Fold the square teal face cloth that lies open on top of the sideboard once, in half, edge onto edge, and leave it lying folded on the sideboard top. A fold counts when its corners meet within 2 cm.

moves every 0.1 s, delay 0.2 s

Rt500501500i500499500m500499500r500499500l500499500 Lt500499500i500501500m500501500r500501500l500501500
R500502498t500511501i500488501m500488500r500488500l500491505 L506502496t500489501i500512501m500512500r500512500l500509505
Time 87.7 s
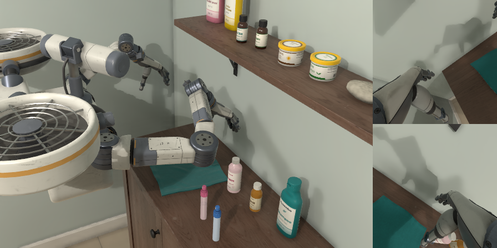C530 R532691558500600499588501548096t515488623i521606624m504606625r487607622l472604602e514657480 L468677626499600501409499459096t515512623i521394624m504394625r487393622l472396602e391664619

R501506494499501500500t500512501i500486501l500492504 L515505491500501500500t500488501i500514501r500512500l500508504
R502511491499502500500t500514501i500487500m500488500r500489500 L526510485500502500500t500486501i500513500m500512500r500512500
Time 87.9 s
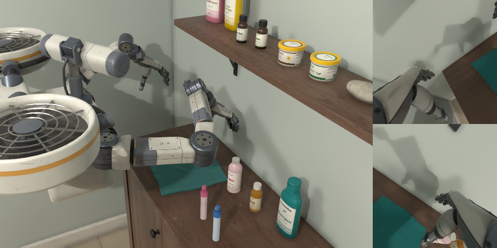C530 R532691557500600499588501548089t515495624i521597625m504599625r488599622l472600605e514657480 L470678624499600501409499459089t515505624i521403625m504401625r487401622l472400605e392665619

R502515490498502499500t500513500i500488500m500488500r500488500l501489503 L534515480500502500500t500487500i500512500m500512500r500512500l501511503
R501518490498502499500t500512500i500488500m500488500r500488500l500487502 L538518477500502500500t500488500i500512500m500512500r500512500l500513502
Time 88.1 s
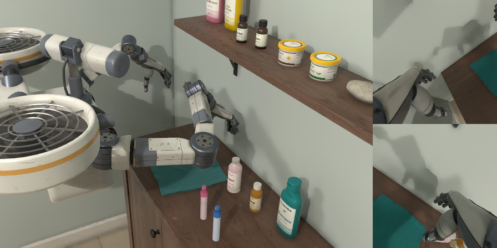C530 R532693556500600498589501546077t515501624i521591625m504594625r488595622l472594607e514658479 L474679622499600501408499460077t515500624i521409625m504406625r487406622l472406607e399668620

R501520490498502499500t500512500i500489500m500488500r500488500l500488501 L538520476500502500500t500488500i500511500m500512500r500512500l500512501
R500520492498502499500t500504500i500495500m500495500r500495500 L537522476500502500500t500496500i500505500m500505500r500505500
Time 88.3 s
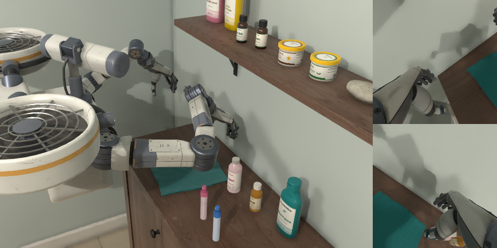C530 R533698553501600496589501545058t515510624i521581625m504584625r488584622l473583610e514660477 L485684616498600501408499462057t515490624i521419625m504416625r488416622l473417610e407672619

R500520493498502499500t500503500i500497500m500495500r500495500l500499499 L536525477500502499500t500497500i500503500m500505500r500505500l500501499
R500520494498502499500t500503500 L534529478500502499500t500497500
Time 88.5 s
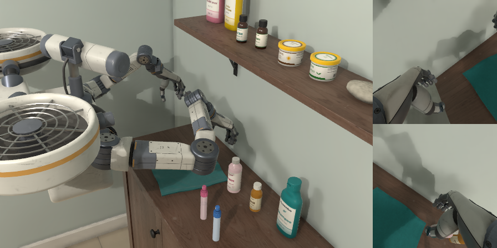C530 R533701551501600495590501544050t515514625i521578625m504580625r488581622l473579610e514662476 L491688612498600501407498463050t515486625i521422625m504420625r488420622l473421610e415675617

R500521495498502499500t500508499i500495499m500497499 L531532480500502500500t500492499i500505499
R500522496498502500500t500501500i500499500m500499500 L528536482500502500500t500499500i500501500
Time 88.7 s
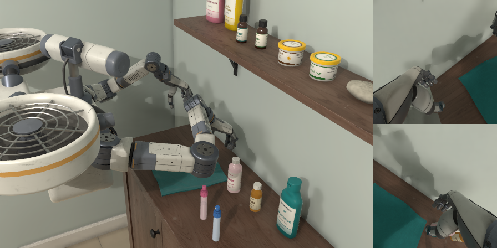C530 R533706550502600494591501542048t515515624i521577625m504578625r488579622l473580609e514664475 L498694607499600501407499464048t515485624i521423625m504422625r488422622l473420609e421678615

R501522496498502500500t500499500i500501500 L525540484500503499500t500501500i500499500
R501519496499502499500 L520539487
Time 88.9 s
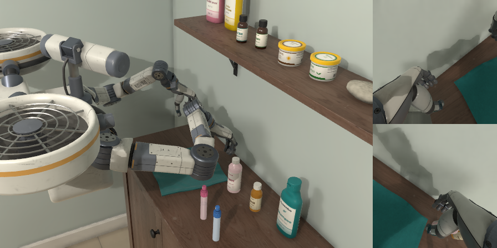C530 R533711549502600492591501541042t515519624i521575625m504577625r488578622l473580609e513665475 L505702603498600501406498466042t515481624i521425625m504423625r488422622l473420609e425682612

R501516497499502499500t500499500 L516535491500502499500t500501500
R500513498499502499500 L511528495
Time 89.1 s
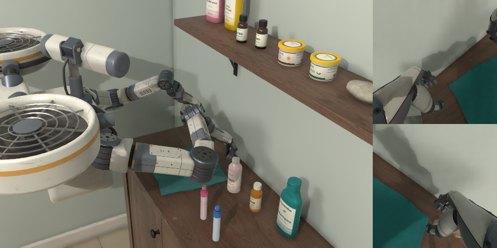C530 R533715548503600491592501539045t515517624i521577625m504577625r488578622l473580609e513667474 L509711600498600501405499468045t515483624i521423625m504423625r488422622l473420609e427686609

R500509499 L506520498500501500500
R500505499499500500500 L503511499
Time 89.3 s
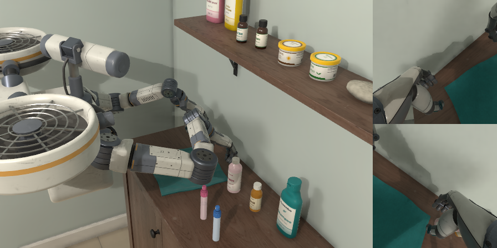C530 R533718547503599490593501538046t515517624i521577625m504577625r488578622l473580609e513669475 L512718599499600501405499469046t515483624i521423625m504423625r488422622l473420609e428688607

hold
hold
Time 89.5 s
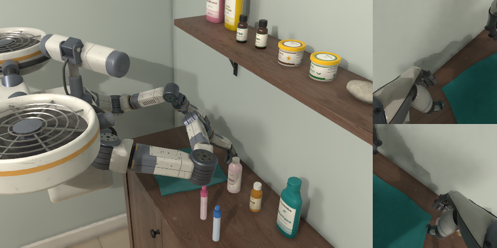C530 R533719547503599490593501538046t515517624i521577625m504577625r488578622l473580609e513669475 L513720598499600501405499469046t515483624i521423625m504423625r488422622l473420609e428689607

hold
R500502500 L500502499
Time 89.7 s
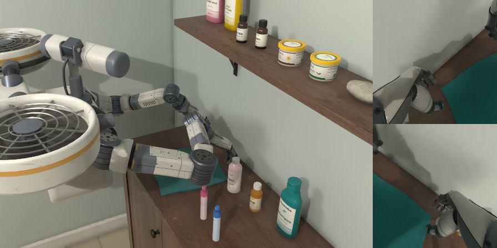C530 R533719547503599489593501538046t515517624i521577625m504577625r488578622l473580609e513669475 L513720598499600501405499469046t515483624i521423625m504423625r488422622l473420609e428689607

R503510500 L504510497
R505519499500501500500 L507518495
R504523499 L507523495
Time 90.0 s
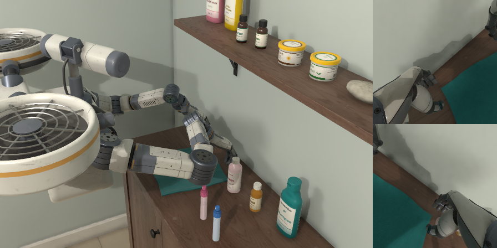C530 R533720547503599489593501538046t515517624i521577625m504577625r488578622l473580609e512670475 L513721598499600501405499469046t515483624i521423625m504423625r488422622l473420609e428690606

R503523499 L504524497
R502520499 L502520498
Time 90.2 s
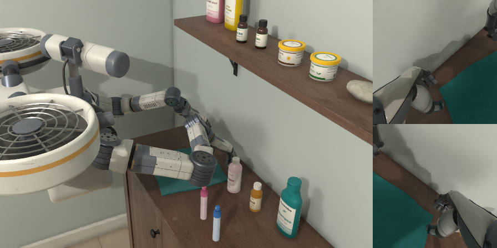C530 R535726547503599489593501537046t515517624i521577625m504577625r488578622l473580609e512672475 L515727597498600501405499469046t515483624i521423625m504423625r488422622l473420609e429692604

R501514500 L501514499
R500508500 L500508500
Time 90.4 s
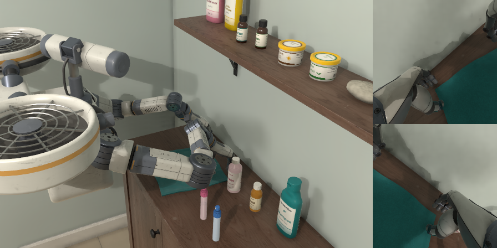C530 R535730547503599489593501537046t515517624i521577625m504577625r488578622l473580609e511674475 L516731596498600501405499469046t515483624i521423625m504423625r488422622l473420609e428693603

R500503500 L500504500
R500502500 L500502500
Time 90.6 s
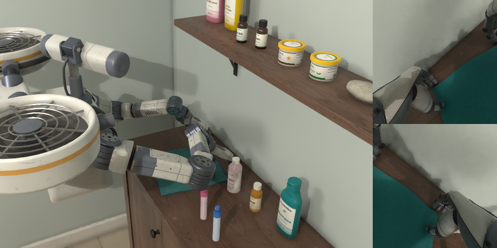C530 R535732547503599489593501537046t515517624i521577625m504577625r488578622l473580609e511675475 L516733596498600501405499469046t515483624i521423625m504423625r488422622l473420609e428694603

R500503499 L500503500
hold
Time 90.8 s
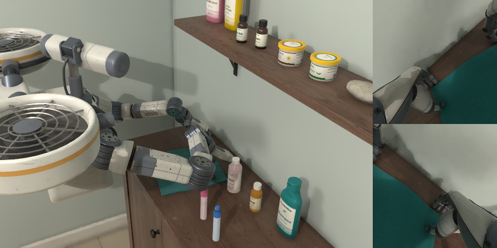C530 R535733547503599489593501537046t515517624i521577625m504577625r488578622l473580609e511675475 L516733596499600501405499469046t515483624i521423625m504423625r488422622l473420609e428694603

R500503499
hold
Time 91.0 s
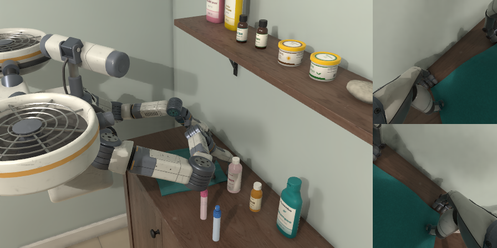C530 R535733547503599490593501537045t515517624i521577625m504577625r488578622l473580609e511675475 L516734596499600501405499469046t515483624i521423625m504423625r488422622l473420609e428694603

hold
Rt500505500i500496500m500495500r500495500l500495500 Lt500495500i500504500m500505500r500505500l500505500
hold
Ri500495500m500495500r500495500l500495500 Li500505500m500505500r500505500l500505500
Rt501504500i500496500m500495500r500495500l500495500 Lt500496500i500504500m500505500r500505500l500505500
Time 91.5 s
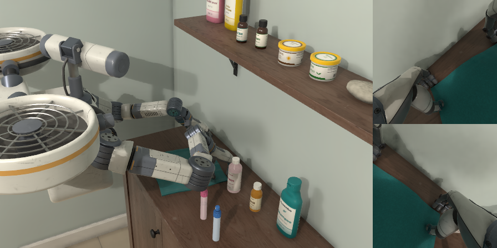C530 R535733547503599490593501537042t515518624i521575625m504575625r488575622l473577609e511675475 L516734596499600501405499469043t515483624i521425625m504425625r488425622l473423609e428694603

R501502500t501504500i500496500m500495500r500495500l500495500 Lt500496500i500504500m500505500r500505500l500505500
Rt501505500i500496500m500495500r500495500l500495500 Lt500495500i500504500m500505500r500505500l500505500
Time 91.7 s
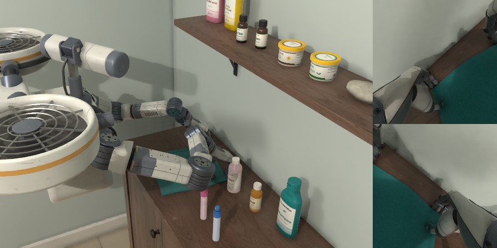C530 R535733547503599490593501537038t514519624i521572625m504572625r488572622l473574609e511675475 L516734596498600501405499469039t515481624i521428625m504428625r488428622l473426609e428694603

Rt501500500i500496500m500495500r500495500l500495500 Lt501500500i500504500m500505500r500505500l500505500
Ri500496500m500495500r500495500l500495500 Li500504500m500505500r500505500l500505500
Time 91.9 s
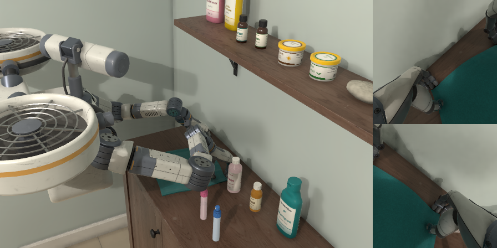C530 R535733547503599489593501537034t514520624i521569625m504568625r488568622l473570609e511675475 L516734596498600501405499469034t515481624i521431625m504432625r488432622l473430609e428694603

Ri500496500m500495500r500494500l500495500 Li500504500m500505500r500505500l500505500
Ri500496500m500495500r500494500l500495500 Li500504500m500505500r500505500l500505500
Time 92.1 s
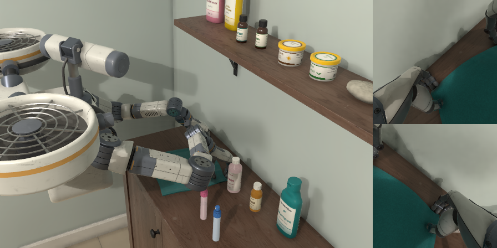C530 R535733547503599489593501537032t514520624i521567625m504565626r488566622l473568609e511675475 L516733596498600501405499469032t515481624i521433625m504434625r488434622l472432609e428694603

Ri500496500m500495500r500494500l500495500 Li500504500m500505500r500505500l500505500
R500503499i500495500m500494500r500494500l500495500 Li500504500m500506500r500505500l500505500
